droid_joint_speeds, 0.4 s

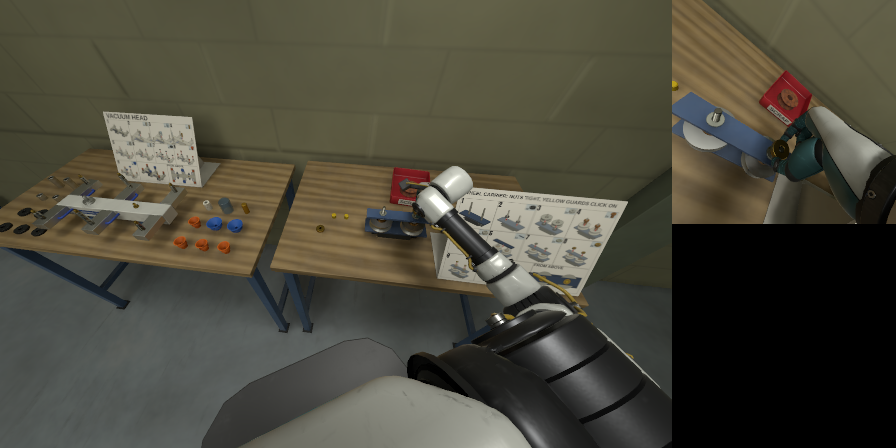R joints 1 48 107 24 -75 44, 446 -482 138, 0 0 -100, 86 -50 0, 15, tips 15 26 124, 15 66 125, 7 45 62, -11 43 56, -22 42 51. Torso joints 443. Base. Head -22 50. Camera 62 -35 692, 60 -24 -77, -37 -93 0

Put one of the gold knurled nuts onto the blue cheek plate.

[-0.02, -0.01, -0.01, -0.01, 0.02, 0.00, 1.00, 0.000, 0.000, 0.000, 0.000, 0.000, 0.000, 0.000, 0.000, 0.000, 0.000, 0.000, 0.000, 0.000, 0.000, 0.000, 0.000, 0.000, 0.000, 0.000, 0.00, 0.00]
